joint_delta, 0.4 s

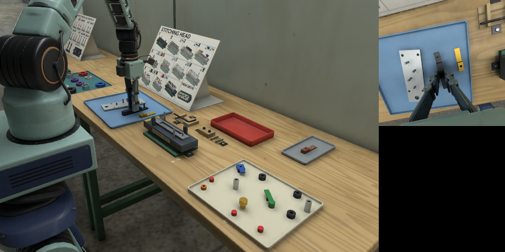R joints -38 47 5 94 -6 39 43, 432 353 35, 0 0 -100, 4 -100 0, 16. Torso joints 430. Base. Camera -107 -693 522, 55 71 -45, 79 -61 1

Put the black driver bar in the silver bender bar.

R501490501502501507499493 B500500500
